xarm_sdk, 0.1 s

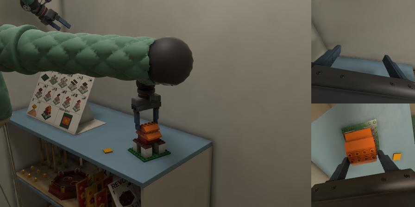R 585 -367 116, 0 0 -100, -98 21 0, 74. L 705 380 440, 75 -18 -64, -8 -98 18, 110. Base. Camera -312 -1281 643, 68 66 -32, 69 -72 -1
right.set_servo_cartesian([585.3, -367.5, 116.4, 179.8, 0.2, -102.2])
right.set_gripper_position(570)
left.set_servo_cartesian([705.1, 379.5, 439.8, 164.3, -48.6, 7.2])
left.set_gripper_position(850)
base.move(0.0, 0.0, 0.0)

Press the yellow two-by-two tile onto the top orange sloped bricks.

right.set_servo_cartesian([584.5, -366.9, 132.4, 179.8, 0.2, -102.2])
left.set_servo_cartesian([705.3, 379.6, 439.6, 164.3, -48.6, 7.2])
